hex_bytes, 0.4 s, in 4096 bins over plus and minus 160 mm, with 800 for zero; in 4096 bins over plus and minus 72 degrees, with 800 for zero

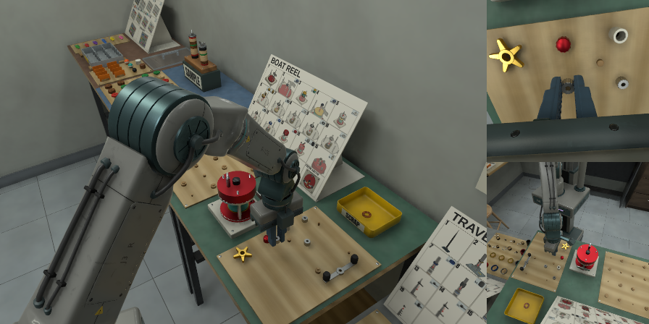R 42 684 591, -1 100 -1, 88 1 48, 14. Camera 731, -3 61 79, 100 5 0

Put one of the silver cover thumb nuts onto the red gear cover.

9097B76AB8027FC621FFF
